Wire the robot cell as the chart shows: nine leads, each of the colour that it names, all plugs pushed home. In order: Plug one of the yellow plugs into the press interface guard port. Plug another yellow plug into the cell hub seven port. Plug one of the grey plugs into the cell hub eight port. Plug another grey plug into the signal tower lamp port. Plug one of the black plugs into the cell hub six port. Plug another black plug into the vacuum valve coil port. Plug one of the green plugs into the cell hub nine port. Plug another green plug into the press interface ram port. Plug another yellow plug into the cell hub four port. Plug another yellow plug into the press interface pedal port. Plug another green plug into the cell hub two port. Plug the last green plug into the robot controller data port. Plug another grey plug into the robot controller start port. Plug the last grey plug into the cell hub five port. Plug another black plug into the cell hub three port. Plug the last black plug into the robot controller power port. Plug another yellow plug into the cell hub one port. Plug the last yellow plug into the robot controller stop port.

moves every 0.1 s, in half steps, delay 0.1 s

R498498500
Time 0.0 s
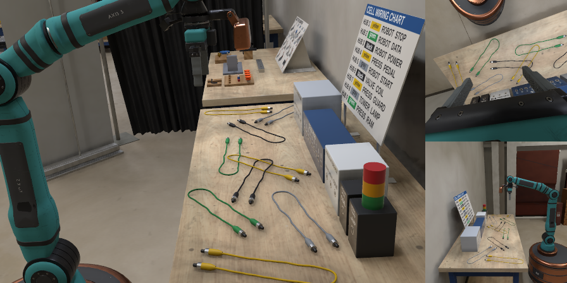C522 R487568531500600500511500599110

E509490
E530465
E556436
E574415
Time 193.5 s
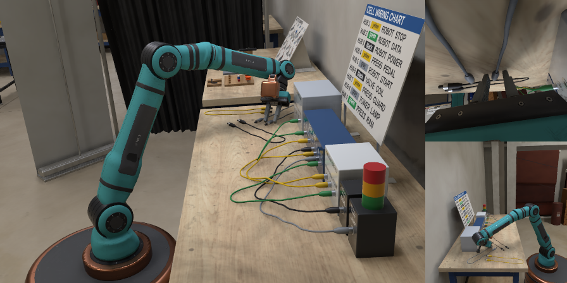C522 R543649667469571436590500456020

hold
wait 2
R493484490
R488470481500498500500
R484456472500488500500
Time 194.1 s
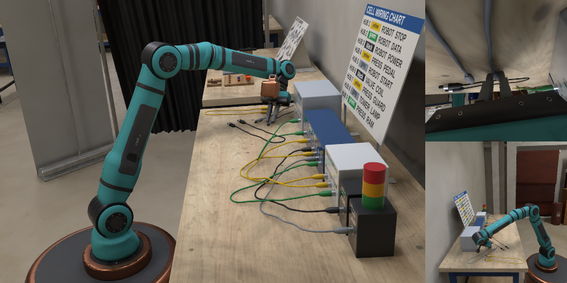C522 R543649667469571437590500456013

R484454468500478500500
R486464471499466498500
R491474475499460498500
R497484480497456499500
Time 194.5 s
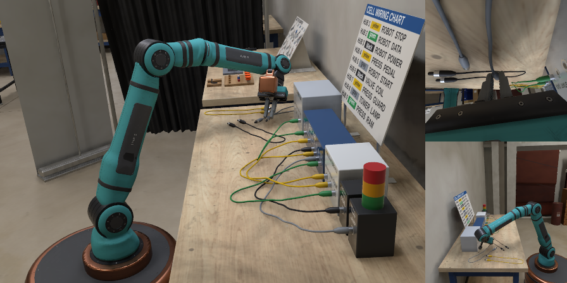C522 R541643662475571434594500465013

R500490481498456501500
R502492483500456500500
R501492484500454500500
R502492486500454498500
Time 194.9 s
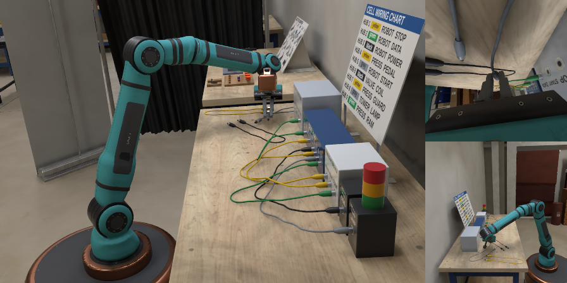C522 R541641659492570429599500490013

R501492486500454498500
R502492486500456498500
R501492484500456500500
R501492484500456500500
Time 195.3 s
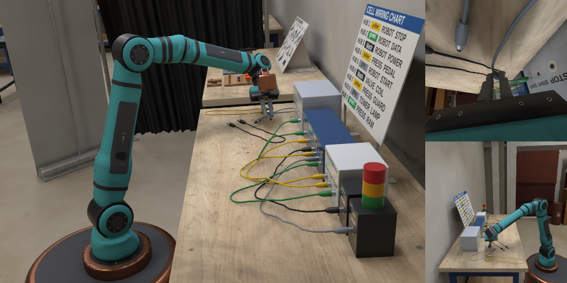C522 R542640657511570430599500516013

R500492484502454500500
R500492485502454499500
R500490487501454498500
R503490488501456498500
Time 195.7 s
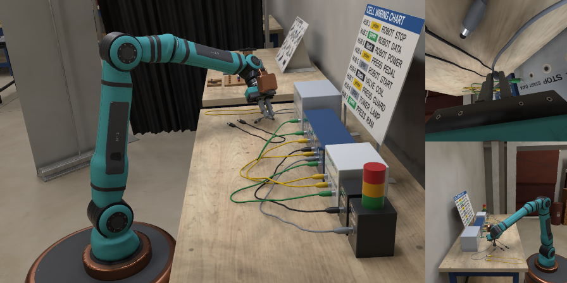C522 R542639655527570434593500538013

R507492490500456500500
R511494490500456500500
R515492493501454498500
R515494494501454498500
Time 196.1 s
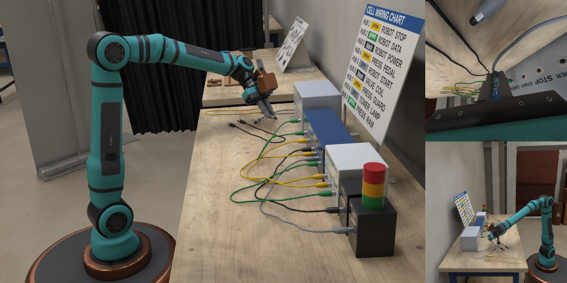C522 R544638653544570445578500563013

R515494492501454499500
R516496493500456500500
R516494494500456500500
R515496494500456500500
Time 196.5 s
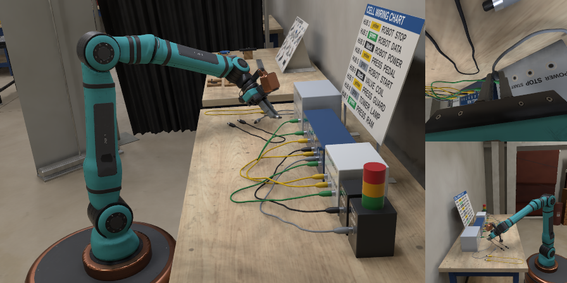C522 R546638652556570457561500579013

R516496492502456499500
R514496492502454499500
R514496491502454499500
R514498492503454501500
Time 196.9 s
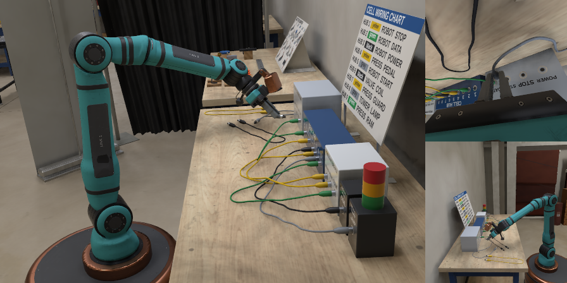C522 R550638651566571474536501593013

R515498493503456501500
R523496494502460500500
R530496495500468498500
R536500494500478498500
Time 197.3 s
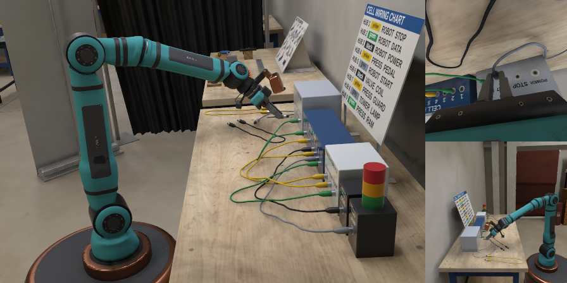C522 R553638651570571493511500599013

R534502498
R524502499
hold
hold
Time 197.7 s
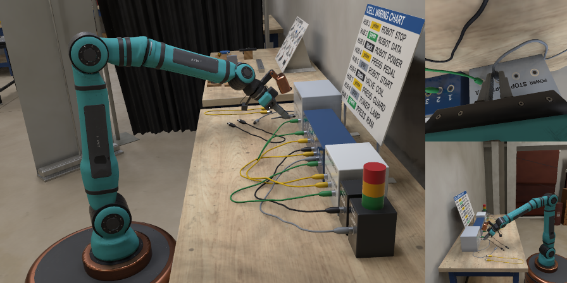C522 R559639650570571499501500600013

hold
hold
hold
hold
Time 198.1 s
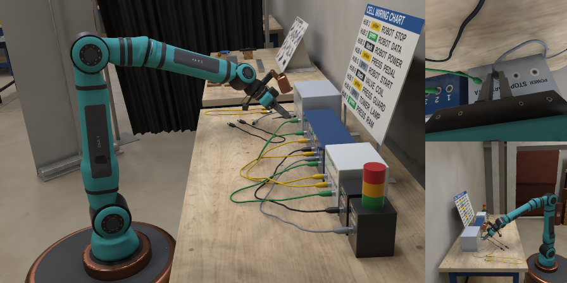C522 R559639650571571499501500600013

hold
hold
hold
hold
